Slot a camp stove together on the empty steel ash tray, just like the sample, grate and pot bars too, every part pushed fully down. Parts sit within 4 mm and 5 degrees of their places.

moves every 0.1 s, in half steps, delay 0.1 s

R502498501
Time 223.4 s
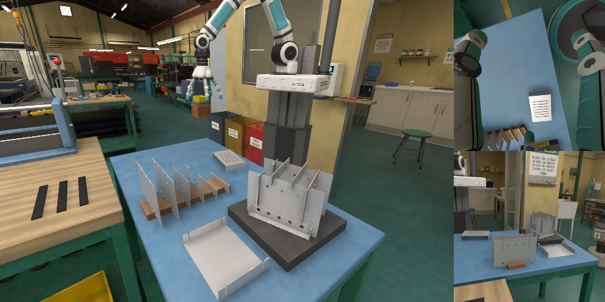C522 R470536537500600500579500439158t500410647i585472647m553573647r447573647l415472647e541403555

B501503499
B504509496
B507518493
B511528489
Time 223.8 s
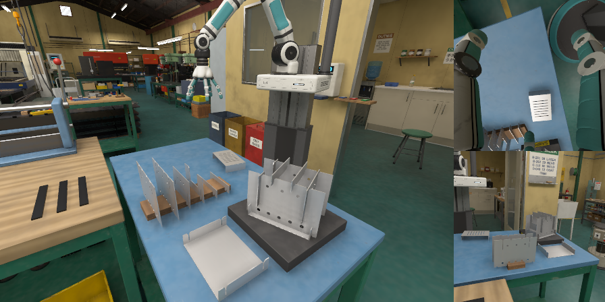C522 R471536535500600500578500438158t500410647i585472647m553573647r447573647l415472647e543403552

B514536485
B518544483
B520550480
B523555478
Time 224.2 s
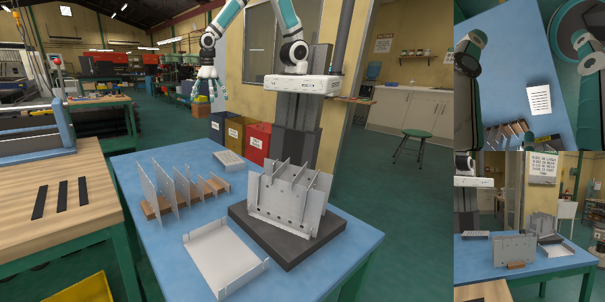C522 R479536523500600500575500434158t500410647i585472647m553573647r447573647l415472647e552403537

B524558476
B525561475
B526563475
B526563475
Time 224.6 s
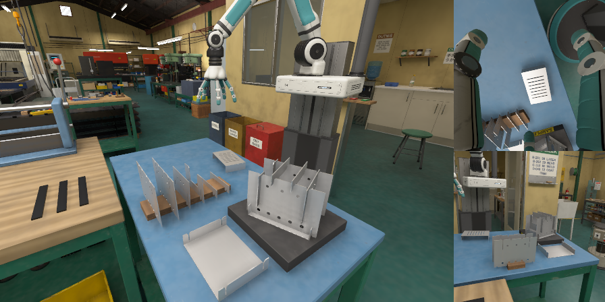C522 R489536506500600500570500428158t500410647i585472647m553573647r447573647l415472647e563403515

B525561475
B524557476
B522553478
B519548481
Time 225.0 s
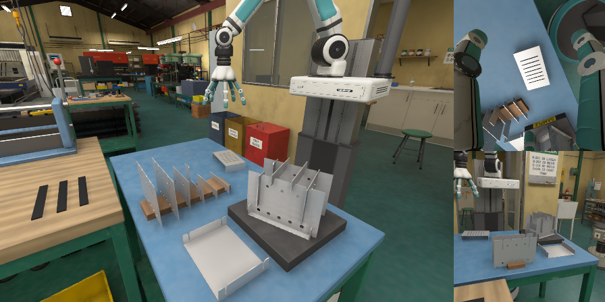C522 R498536489500600500564500423158t500410647i585472647m553573647r447573647l415472647e572403492

B517542483
B514534486
B510526490
B506517493
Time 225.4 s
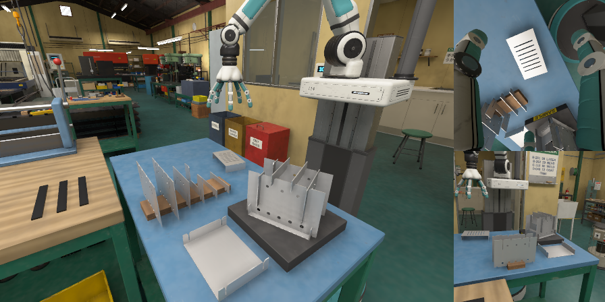C522 R503536478500600500561500421158t500410647i585472647m553573647r447573647l415472647e577403479

B503508497
hold
hold
hold
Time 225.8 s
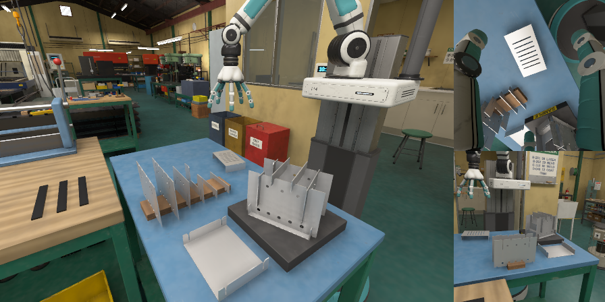C522 R503536478500600500560500420158t500410647i585472647m553573647r447573647l415472647e577403477

hold
hold
hold
hold
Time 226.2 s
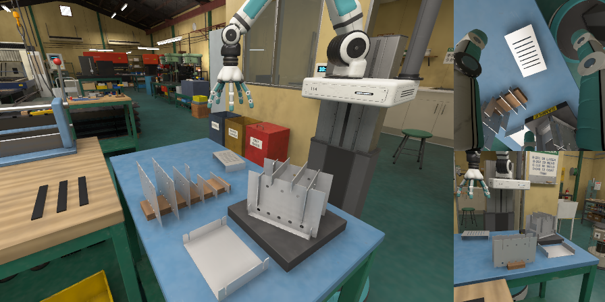C522 R503536477500600500561500420158t500410647i585472647m553573647r447573647l415472647e577403477

hold
R502506501e500508500
R502520501e500522500
R502536501e498536499
R502548501e494544500
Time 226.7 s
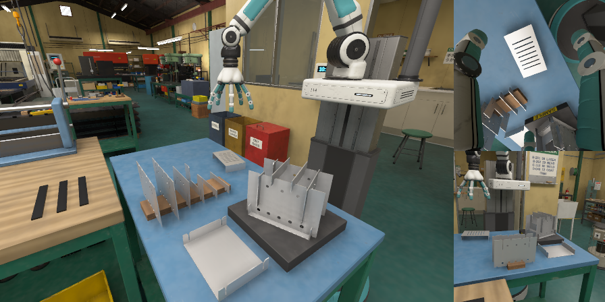C522 R503539477500600500561500420158t500410647i585472647m553573647r447573647l415472647e577408477

R503550500e494544500
R503542500e500540500
R502538501e500540500
R502532501e504538501
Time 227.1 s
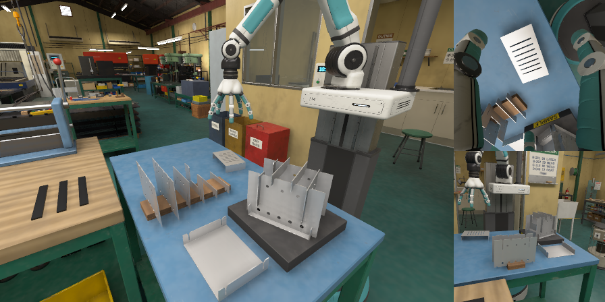C522 R503550477500600500561500420158t500410647i585472647m553573647r447573647l415472647e576417477

R502518501e510530501
hold
hold
hold
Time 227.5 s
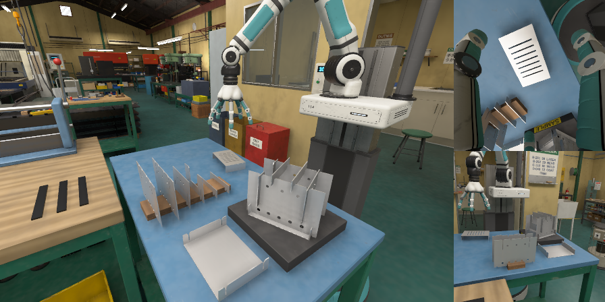C522 R503553477500600500561500420158t500410647i585472647m553573647r447573647l415472647e578421477

hold
Rt500497499i498501500m499499500r499502499l502501500
Rt500483490i499500499m499499499r493510494l501500499
Rt500480488i499500499r492511493l501500499
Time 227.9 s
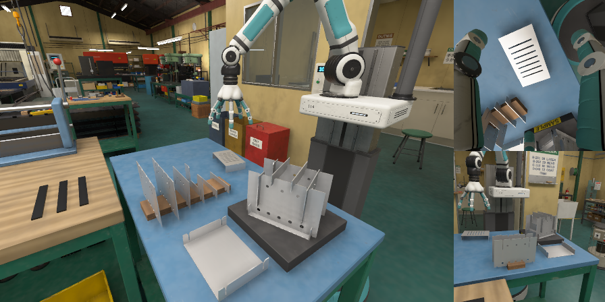C522 R503553477500600500561500420158t500408646i584473647m552572647r447574646l416473647e577421477

Rt500481487i497501500m499498500r492511493l503501500
Rt500485488i496502501m497496501r493509493l504502501
Ri495502501m497496501r494508493l505502501
Ri495502501m497496501r495506494l505502501
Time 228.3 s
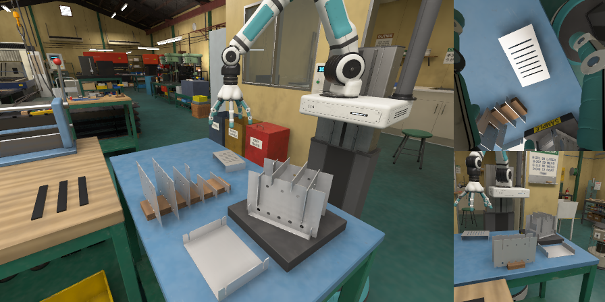C522 R503553477500600500561500420158t500385630i581474647m550569647r437586638l419474647e577421477

Ri496501500m497497500r496506493l504501500
Ri496501500m497497500r496505494l504501500
Ri496501500m498497500l504501500
Ri496501500m498496500l504501500
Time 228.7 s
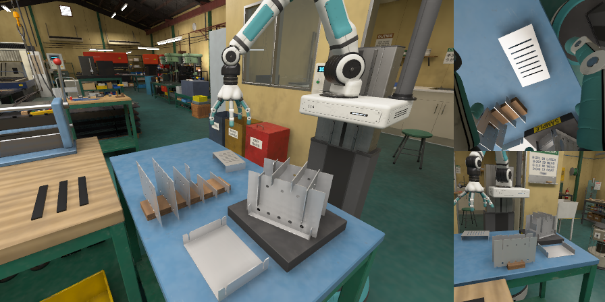C522 R503553477500600500561500420158t500382627i575476647m546564647r432593631l425476647e577421477

Ri496501500m498496500l504501500
Ri496501500m497496500l504501500
Ri496501500m497496500l504501500
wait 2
R503496503i499501500l501501500
hold
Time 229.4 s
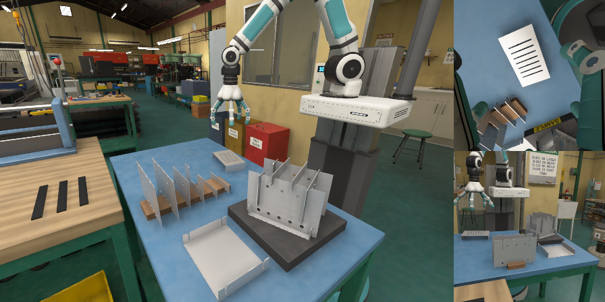C522 R503553477500600500561500420158t500381627i569477647m542558647r432593631l431477647e577421477

hold
hold
R501514498500496500500
R500534500500494500500
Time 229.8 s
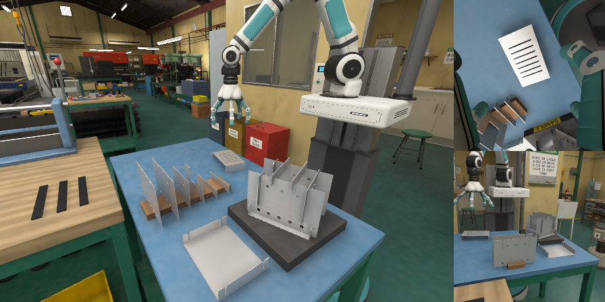C522 R503553478500600500561500421158t500381627i569478647m542558647r432593631l431478647e577421477

R498558499500494500500
R496576499499492502500
R497588500
R497592503502496501500
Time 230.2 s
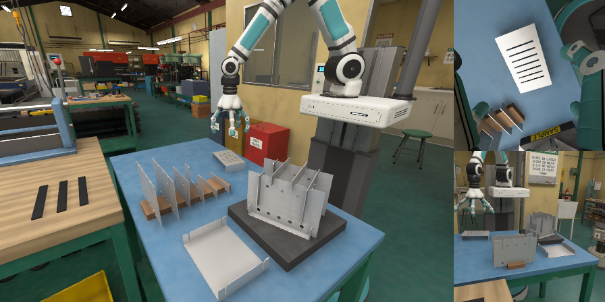C522 R503568477500600500565499424158t500381627i569478647m542558647r432593631l431478647e565428477

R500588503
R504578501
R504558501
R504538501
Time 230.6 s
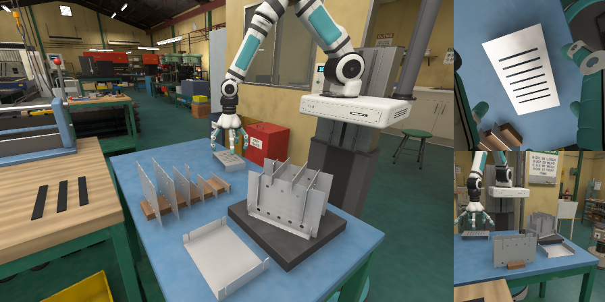C522 R502586477501600500566500425158t500381627i569478647m542558647r432593631l431478647e554437477

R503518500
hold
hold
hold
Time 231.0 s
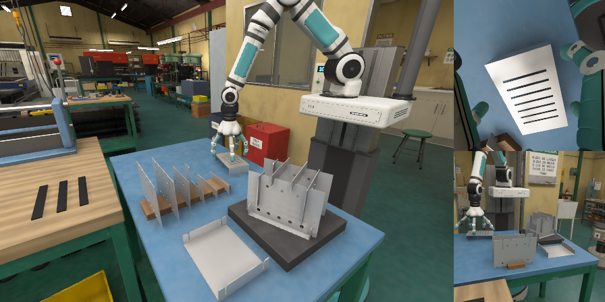C522 R502590477500600500566500425158t500381627i569478647m542558647r432593631l431478647e552438477

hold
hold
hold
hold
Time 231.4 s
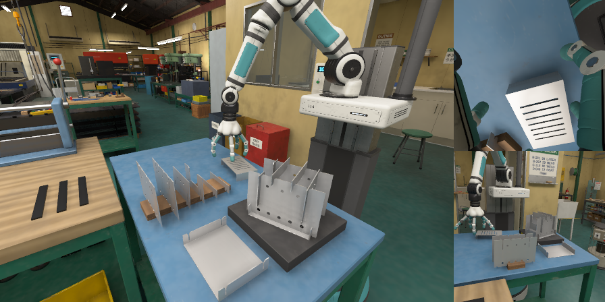C522 R502590477500600500566500425158t500381627i569478647m542558647r432593631l431478647e552438477

R508492491
R516486479
R524486460
R532490446
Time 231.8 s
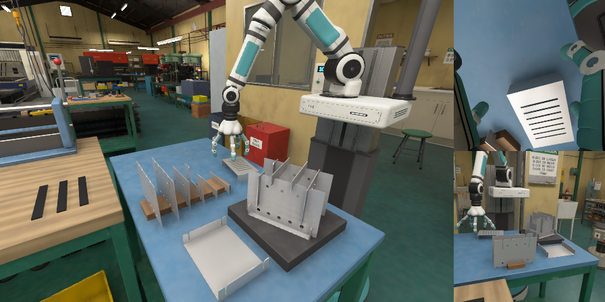C522 R504588474500600500566500425158t500381627i569478647m542558647r432593631l431478647e555436474

R536498438
R534504440
R527510457497498500500
R518512476
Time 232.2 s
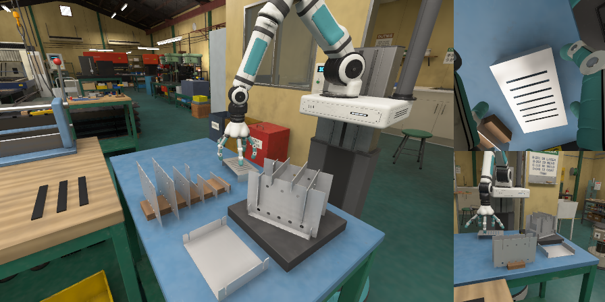C522 R512589461500600501566501425158t500381627i569478647m542558647r432593631l431478647e557435467

R508506491
R504500498
hold
hold
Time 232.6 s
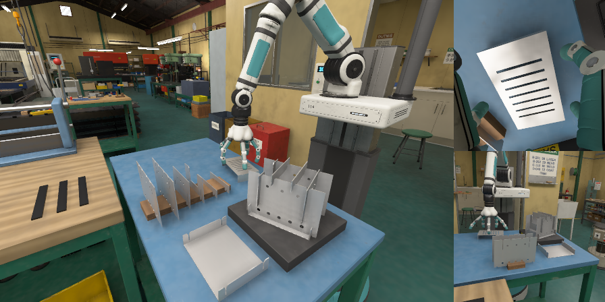C522 R513590459500600500567500426158t500381627i569478647m542558647r432593631l431478647e557435467

R504492495500502500500
R506488490
R506496490
R507508492
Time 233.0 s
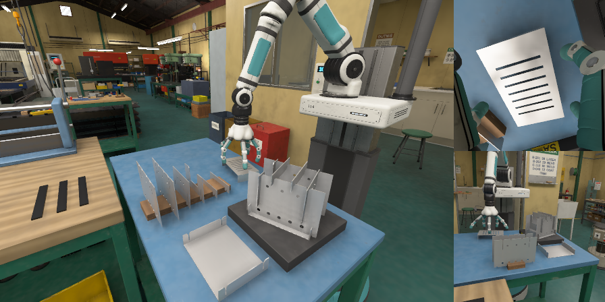C522 R514589457500600500566500425158t500381627i569478647m542558647r432593631l431478647e558434466

hold
R502502501
R502498501500500500500
hold
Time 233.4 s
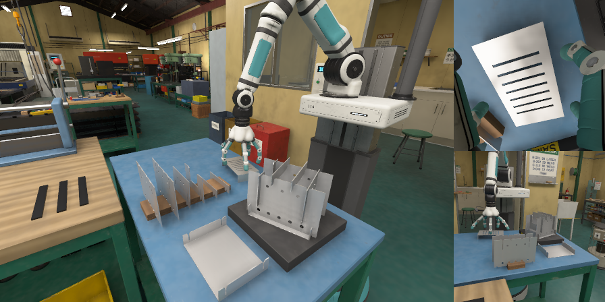C522 R514590457500600500566500425158t500381627i569478647m542558647r432593631l431478647e557435465

hold
R502510501
R502522501
R503534500
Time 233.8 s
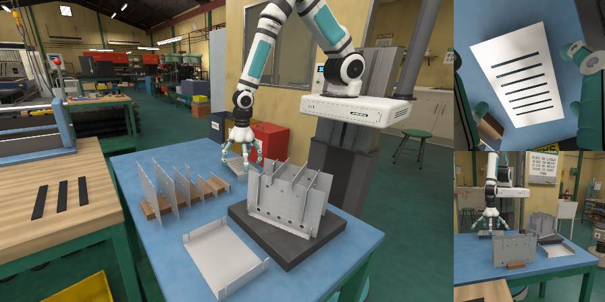C522 R514593456500600500566500425158t500381627i569478647m542558647r432593631l431478647e555437465

R503540500
R502534501
R500522500
hold
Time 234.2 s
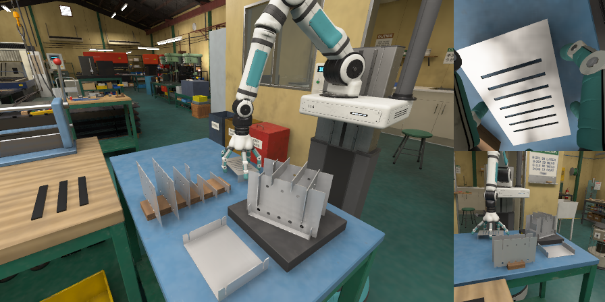C522 R514600456500600500566500425158t500381627i569478647m542558647r432593631l431478647e550442464

hold
R502498501
hold
Ri493502501m496494501r499502499l507502501
Ri490503501m494492501l510503501
Ri490503501m494492501l510503501
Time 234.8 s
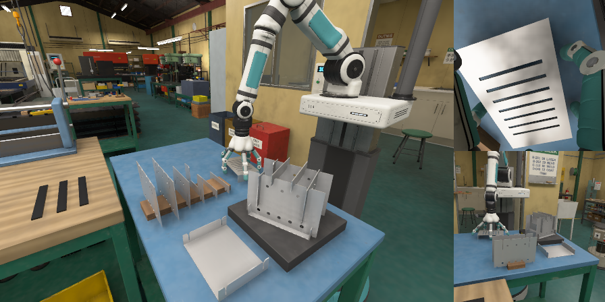C522 R514600456500600500566500425158t500381627i566479647m541556648r431595629l434479647e550442463

Ri490503500m494492500l510503500
Ri490503500m494492500l510503500
Ri491503500m494492500l509503500
Ri491503499m494492499l509503499
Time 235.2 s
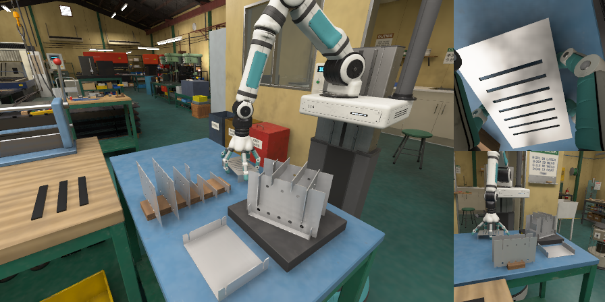C522 R514600456500600500566500425158t500381627i554483648m533546648r431595629l446483648e550442463

Ri491503499m494492499l509503499
Ri492503499m495493499l508503499
Ri493502500m496494500l507502500
Ri493502500m496494500l507502500
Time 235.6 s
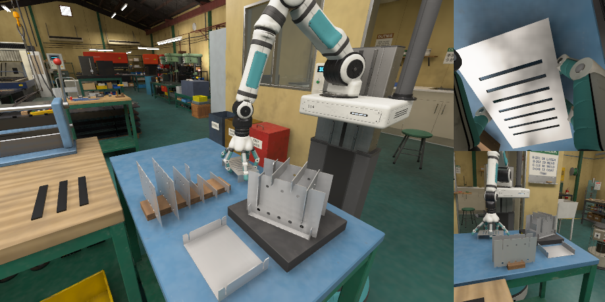C522 R514600456500600500566500425158t500381627i545486647m528538647r431595629l455486647e550442464

Ri493501500m495495500
hold
Ri495500500m496498500l507502499
R502490501i496499500l508502499
R502478501
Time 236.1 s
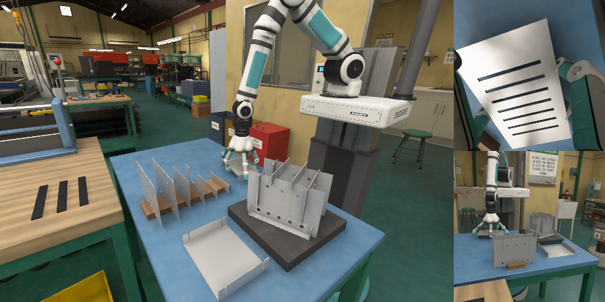C522 R514600456500600500566500425158t500381627i543487648m526536648r431595629l455485648e550442464

R502464501
R503454503
R502442501
R501434498
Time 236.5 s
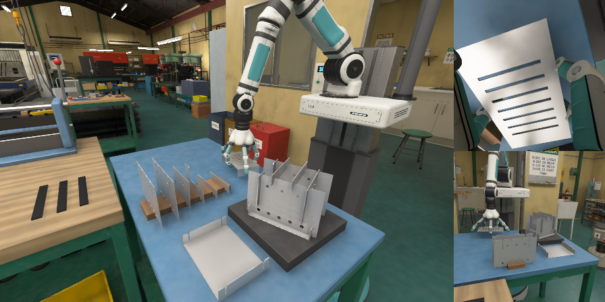C522 R515591456500600500566500425158t500381627i543486648m526536648r431595629l455485648e557435465

R500424494
R498416490
R497408479
R498406466500498500500
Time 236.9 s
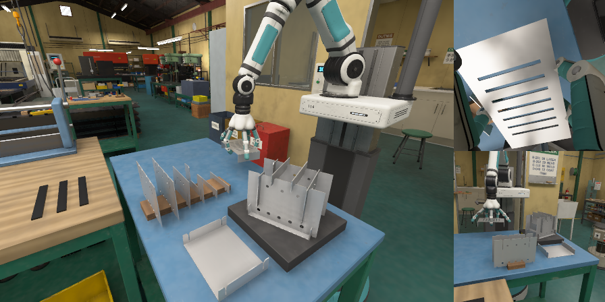C522 R514573454500600500566500425158t500381627i543486648m526536648r431595629l455485648e570426466

R494412449498496499500
R490422433498496499500
R486436419498496499500
R487448412498496499500
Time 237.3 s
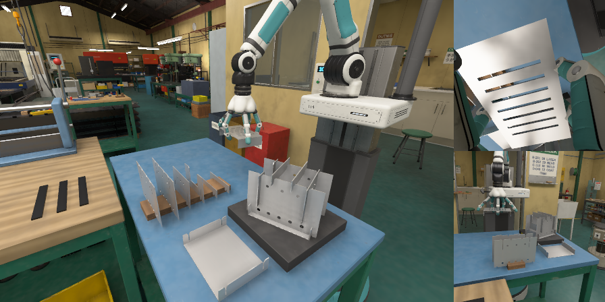C522 R512556439500600500568500427158t500381627i543486648m526536648r431595629l455485648e579421464

R487458406498496499500
R487464403498494499500
R485470402
R484476403497496500500
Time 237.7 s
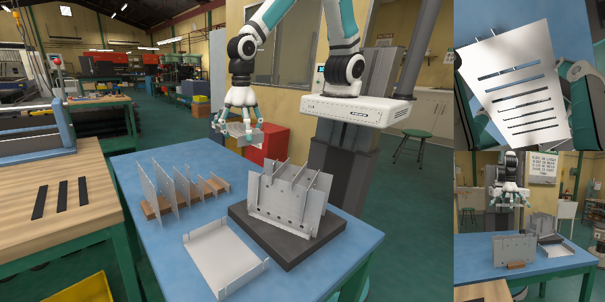C522 R509549418501600500571499429158t500381627i543486648m526536648r431595629l455485648e579423456

R482482402497494500500
R482486399497494500500
R484490400497494500500
R484494400497494500500
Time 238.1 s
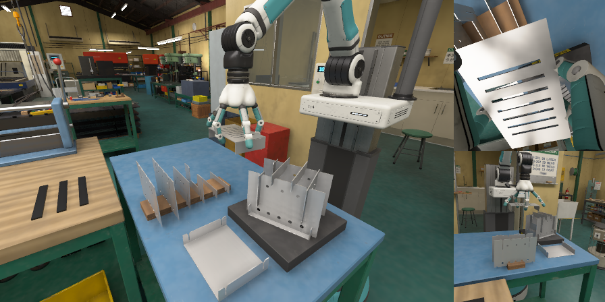C522 R505546395501600499574498432158t500381627i543486648m526536648r431595629l455485648e574428447

R484498400496496499500
R484502400496496499500
R485510399497494500500
R486518400497494500500
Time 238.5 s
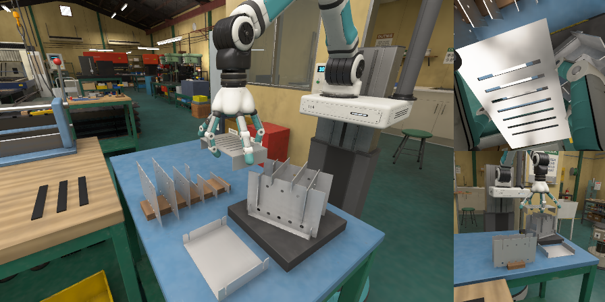C522 R502548372502600498576497435158t500381627i543486648m526536648r431595629l455485648e569438435

R487532406498496499500
R486544413497496500500
R488564431
R491578450497498500500
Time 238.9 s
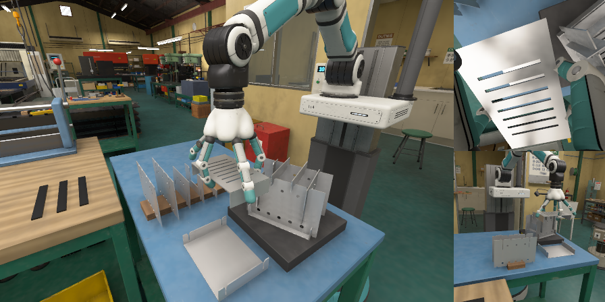C522 R499558352503600497578496438158t500381627i543486648m526536648r431595629l455485648e563455422

R495592469
R499598486499498502500
R500592497
R502576501
